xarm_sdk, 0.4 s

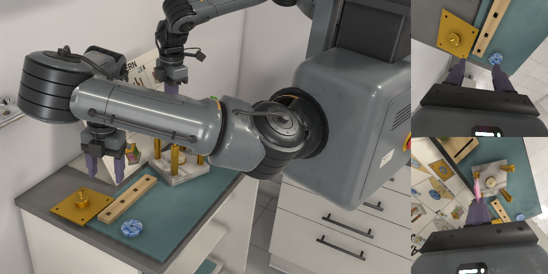R 546 4 218, 0 0 -100, -99 15 0, 3. L 453 296 155, 0 0 -100, -86 -50 0, 60. Camera -307 769 824, 58 -62 -53, -71 -70 6
right.set_servo_cartesian([546.3, 4.1, 218.5, 179.9, -0.3, -98.6])
right.set_gripper_position(26)
left.set_servo_cartesian([453.3, 295.9, 155.1, 179.9, -0.2, -59.7])
left.set_gripper_position(546)

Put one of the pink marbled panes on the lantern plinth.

right.set_servo_cartesian([548.0, 4.2, 177.4, 179.9, -0.3, -98.6])
right.set_gripper_position(2)
left.set_servo_cartesian([453.4, 295.9, 155.1, 179.9, -0.2, -59.7])
